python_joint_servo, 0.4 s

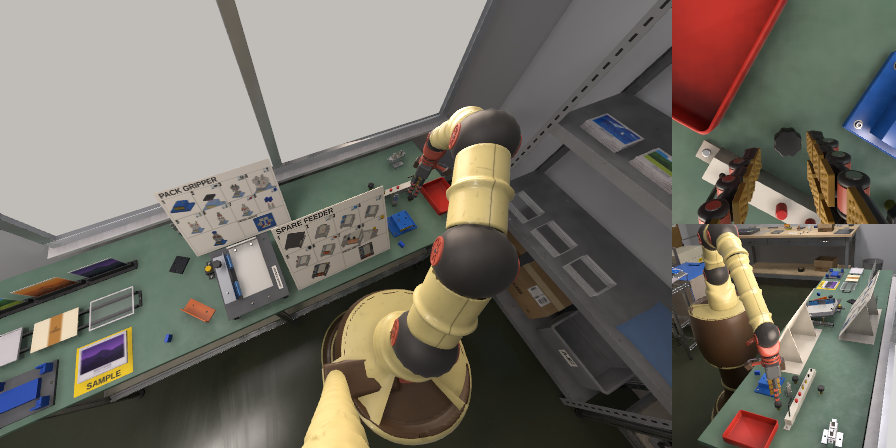R joints 24 29 41 66 0 44 -74, 630 -260 89, -1 1 -100, -77 64 1, 40. Torso joints 257. Base. Camera 44 178 950, 47 -6 -88, -13 -99 0
arm.servo_j([0.412, 0.511, 0.715, 1.151, 0.007, 0.770, -1.288])
arm.gripper.move(0.040)
torso.move(0.257)
base.move(0.000, 0.000, 0.000)

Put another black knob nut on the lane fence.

arm.servo_j([0.410, 0.543, 0.729, 1.141, 0.003, 0.726, -1.282])
